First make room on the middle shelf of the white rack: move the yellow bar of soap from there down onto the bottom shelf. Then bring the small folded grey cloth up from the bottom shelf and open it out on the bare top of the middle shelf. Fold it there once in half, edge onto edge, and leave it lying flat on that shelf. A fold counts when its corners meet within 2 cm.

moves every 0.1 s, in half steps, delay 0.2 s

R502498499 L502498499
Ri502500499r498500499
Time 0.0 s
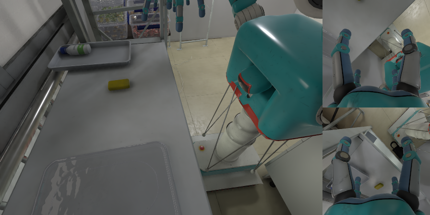C550 R513551443500600500512500401126t500427623i572500623m500572623r428500623e568517486 L508533353500600500488500599126t500573623i573500623m500427623r427500623e564508318

Ri509500496r491500496
Ri512500494r488500494 L503496501
Ri520500487r480500487
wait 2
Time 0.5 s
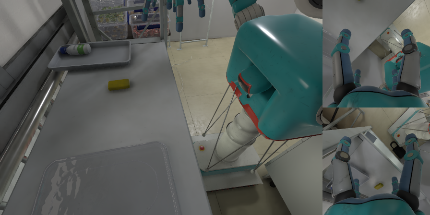C550 R513551443500600500512500401126t500427623i585500617m500572623r415500617e568517486 L508533353500600500488500599126t500573623i573500623m500427623r427500623e564508318

Ri506500496r494500496
hold
Rt500501500m500499500
R494502487t500509500m500491500 L503498497500494500500
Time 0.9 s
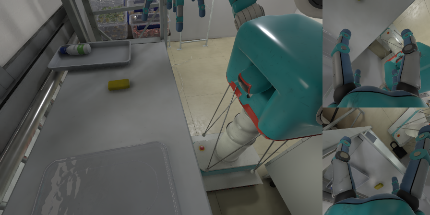C550 R513551443500600500512500401126t500427623i597500608m500572623r403500608e568517486 L508533353500600500488500599126t500573623i573500623m500427623r427500623e564508318

R480508467499500503500t500512500m500488500 L508502491500486500500e506490479
R465516446t500511500m500489500 L509504484500476500500e510482467
R456522433499500503500t500508499m500490499 L512504479500468500500e516478467
R451524424t500506500m500490500 L513504477500466500500e516478467
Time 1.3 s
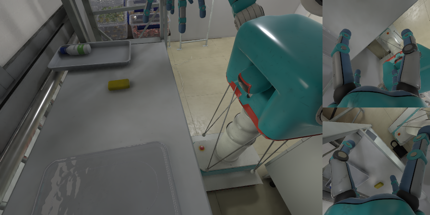C550 R508553436499600500512500401108t500439623i595500610m500561624r405500610e564515481 L509534352500600499478501598126t500573623i573500623m500427623r427500623e565506314

R450524420497502505500t500505500m500489500 L515506476500464500500e513484464
R447524419t500506500m500489500 L515506476500464500500e514484466
R448526421497500505500t500507500m500496500 L514506478500464500500e511486465
R448526421497500505500t500508500m500496500 L514506478500462500500e511488465
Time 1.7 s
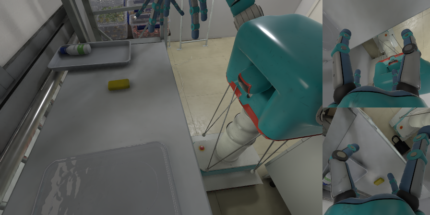C550 R497559419497600499511499401088t500446623i595500610m500548623r405500610e553512467 L512535346500600500453500588126t500573623i573500623m500427623r427500623e569502307

R450526420497500505500t500505500m500499500 L515506476500462500500e512490468
R449526418t500504500i500500499m500486498r500500499 L515506476500464500500e510492467
R448524421497502505500t500499500i501500499m500498500r499500499 L516506478500464500500e507494466
R448526421497502505500t500503500m500495500 L516506478500464500500e505496465
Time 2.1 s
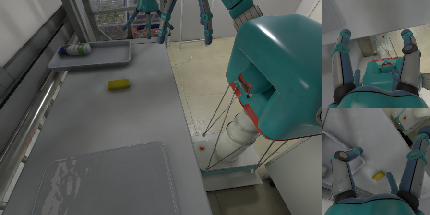C550 R485566401495600497511498401076t500454623i594500610m500543623r406500610e542514451 L515537341500600500430500571126t500573623i573500623m500427623r427500623e571499299

R448526421497500505500t500502500m500504501 L515506476500464500500e509496470
R449524418497500505500i503500497m500503500r497500497 L515506476500464500500e509496471
R450524420i503500497r497500497 L516506478500464500500e507498470
R451526424499500504500 L516506478500464500500e509496471
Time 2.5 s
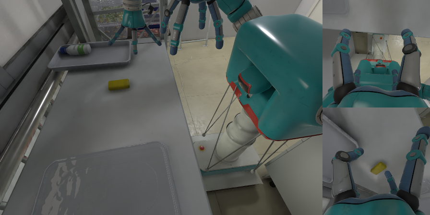C550 R471573381492600496510496401073t500456623i594500611m500542623r406500611e533522432 L518540336500600500411500546126t500573623i573500623m500427623r427500623e573498292

R453528431497500505500i502500498m500501500r498500498 L515508476500462500500e507498470
R462534450 L515506476500462500500e506500468
R474544473 L513506477500464500500e502504468
R483544489i502500498r498500498 L514506478499464498500e505502471
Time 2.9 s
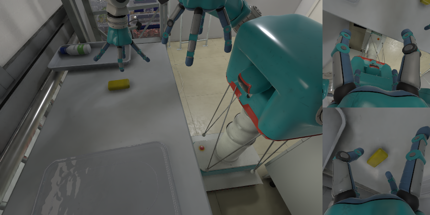C550 R463579368490599495511496401074t500456623i593500611m500543623r407500611e528536412 L520542331500600500403500523126t500573623i573500623m500427623r427500623e575498285

R489538498 L516506478499464498500e508500474
R494524500 L516506478500464500500e509504470
Ri502500498r498500498 L516506478500464500500e509504471
L515506476500462500500e510504473
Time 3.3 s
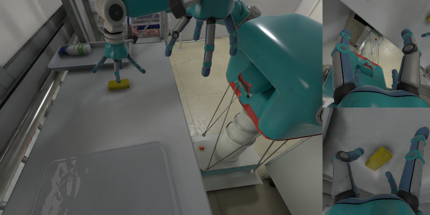C550 R460588367490599494510495401074t500456623i592500612m500543623r408500612e526542409 L523544326500600500400500495126t500573623i573500623m500427623r427500623e577499278

Ri504500496r496500496 L516506478498464501500e507506472
L516506478498464501500e510504473
L515506476500464500500e507506470
L515506476500464500500e507508472
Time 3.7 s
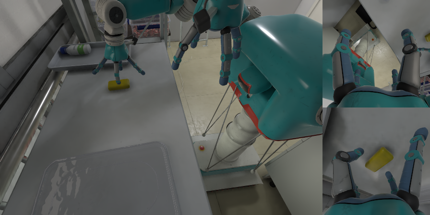C550 R460588367490599494510495401074t500456623i592500612m500543623r408500612e526542409 L526546321500600500405500468126t500573623i573500623m500427623r427500623e579499272

L515508476500462500500e510506473
L514506478500462500500e507510472
L516506478500464500500e508508474
L515506476500464500500e508510474
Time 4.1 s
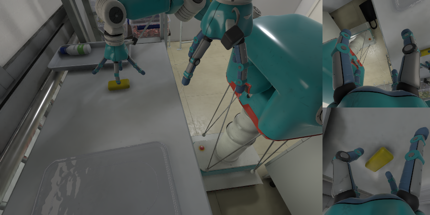C550 R460588367490599494510495401074t500456623i592500612m500543623r408500612e526542409 L529548316500600500418500442126t500573623i573500623m500427623r427500623e581501266

L516506478500464500500e507512472
L516508478499464498500
L513506477500464500500
L514504478500466500500e509510476
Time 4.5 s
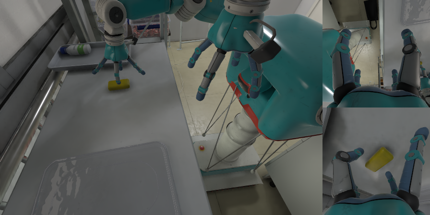C550 R460588367490599494510495401074t500456623i592500612m500543623r408500612e526542409 L532550310500600500437500422126t500573623i573500623m500427623r427500623e583503260

L513504483500470500500e502512476
L510504486500478500500
L507502489500484500500
L506500494500490500500
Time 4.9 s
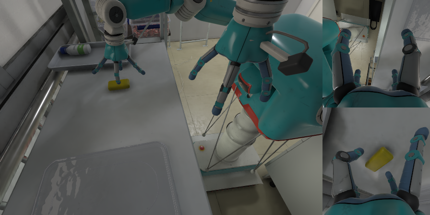C550 R460588367490599494510495401074t500456623i592500612m500543623r408500612e526542409 L534552306500600500456500410126t500573623i573500623m500427623r427500623e585505256

hold
hold
hold
hold
L503496501
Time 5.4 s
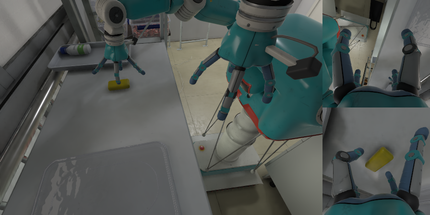C550 R460588367490599494510495401074t500456623i592500612m500543623r408500612e526542409 L534552306500600500460500408126t500573623i573500623m500427623r427500623e586505255

R504494501 L503494501
hold
L504496501
R502496499
hold
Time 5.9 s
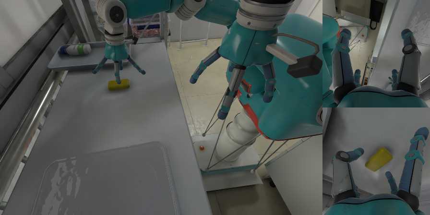C550 R460588367490599494511495401074t500456623i592500612m500543623r408500612e526541410 L535552306500600500460500408126t500573623i573500623m500427623r427500623e586505255

R502498499t500505500m500495500
R499502498501498502500
R499504496501496502500t500504499m500494499
R500506494500494500500t500514497i502500498m500480495r498500498
R500506494500494500500t500501500i503500497m500499500r497500497
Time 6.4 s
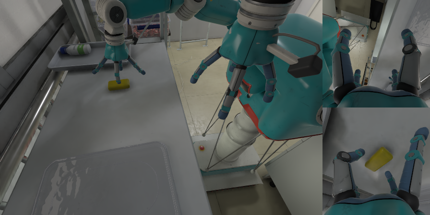C550 R460589367489599494511496401066t500460623i592500612m500540623r408500612e526542409 L535552306500600500460500408126t500573623i573500623m500427623r427500623e586505255

R498506494m500505501
R498506494500496500500m500509502
R499506496500496500500i504500497r496500497
R501508497t500499500
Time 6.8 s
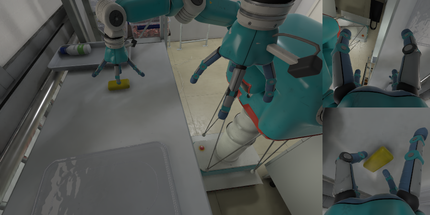C550 R459591365489599494515496401060t500463623i591500613m500536623r409500613e526545407 L535552306500600500460500408126t500573623i573500623m500427623r427500623e586505255

R502508499
R502508499i503500497r497500497
R502508499i503500497r497500497
R502508499
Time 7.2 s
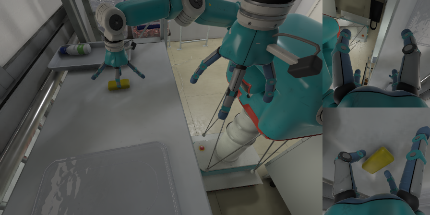C550 R459593365489599494516496401063t500461623i594500611m500538623r406500611e526546407 L535552306500600500460500408126t500573623i573500623m500427623r427500623e586505255

R501508502i502500498r498500498
R501508502
R503508501
R502508499i502500498r498500498
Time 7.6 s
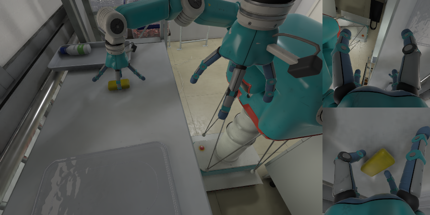C550 R459595365489599494516496401063t500461623i593500611m500538623r407500611e525546408 L535552306500600500460500408126t500573623i573500623m500427623r427500623e586505255

R500508500
R502508499
R502496499i502500498r498500498
hold
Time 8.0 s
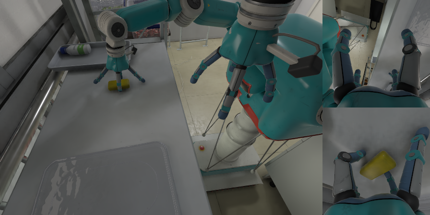C550 R459597365489599494516496401063t500462623i592500612m500538623r408500612e525547408 L535552306500600500460500408126t500573623i573500623m500427623r427500623e586505255

Ri502500498r498500498
Ri502500498r498500498
hold
hold
R503494501t500503500i506500495m500497500r494500495
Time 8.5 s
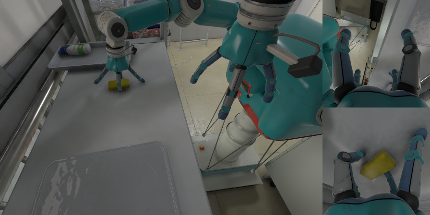C550 R459597365489599494516496401063t500461623i590500614m500538623r410500614e525547408 L535552306500600500460500408126t500573623i573500623m500427623r427500623e586505255

R503490501t500505500m500495500
hold
Rt500505500m500495500
Rt500505500m500495500
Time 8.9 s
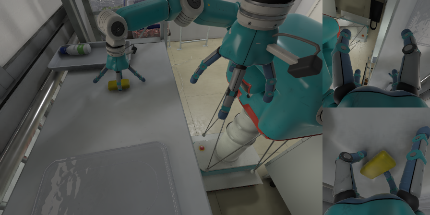C550 R459596365489599494516496401056t500465623i595500610m500535623r405500610e525546408 L535552306500600500460500408126t500573623i573500623m500427623r427500623e586505255

Rt500505500m500495500
Rt500505500m500495500
Rt500505500m500495500
Rt500505500m500495500
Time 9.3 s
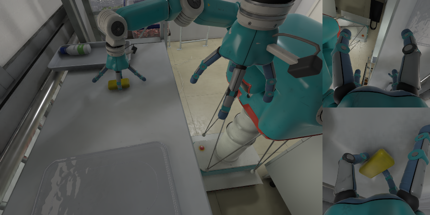C550 R459596365489599494516496401045t500471623i596500609m500530623r404500609e525546408 L535552306500600500460500408126t500573623i573500623m500427623r427500623e586505255

Rt500502500m500496499
Rt500508497i498500501m500487495r502500501
Rt500514494i496500504m500478491r504500504
Rt500516492i495500504m500476489r505500504
Rt500516493i495500504r505500504
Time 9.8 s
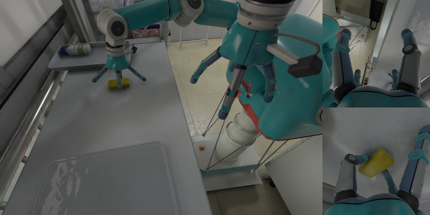C550 R459596365489599494516496401040t500474623i594500610m500528623r406500610e525546408 L535552306500600500460500408126t500573623i573500623m500427623r427500623e586505255

Ri495500504m500476489r505500504
Ri495500504r505500504
Ri494500504r506500504
hold
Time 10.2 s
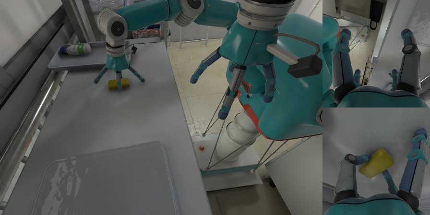C550 R459597365489599494516496401039t500475623i589500614m500527623r411500614e525546408 L535552306500600500460500408126t500573623i573500623m500427623r427500623e586505255

R502492499
R506470500i496500502r504500502
R514450504i496500502r504500502
R531448517499500496500i496500502r505500502
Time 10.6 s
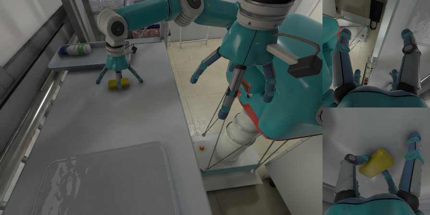C550 R459594365490599494516496401039t500475623i583500618m500527623r417500618e525545408 L535552306500600500460500408126t500573623i573500623m500427623r427500623e586505255

R553458531497498492500i496500502r504500502
R572466543496498489500i496500502r504500502e515426594
R587472551495500485500e521432600
R592476553495500485500e525444599
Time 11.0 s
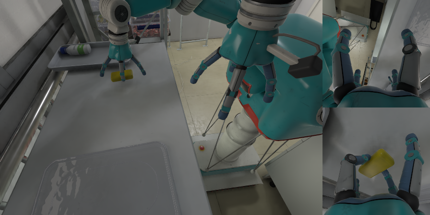C550 R467586369493599493517494402039t500475623i579500620m500527623r422500621e527532423 L535552306500600500460500408126t500573623i573500623m500427623r427500623e586505255

R593478555493498485500e530454593
R593478555494498483500
R592476553494500483500
R592476553494500483500
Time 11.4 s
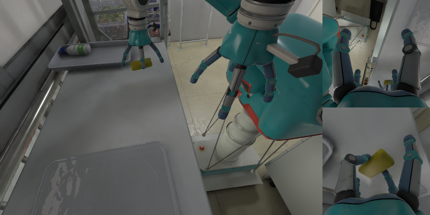C550 R487582381504599488517488402039t500475623i577500621m500527623r424500622e534521444 L535552306500600500460500408126t500573623i573500623m500427623r427500623e586505255

R591476556494498483500e541484577
R591480556494498483500e544488574
R591484556495500485500e545496576
R588494559497500486500e544506574
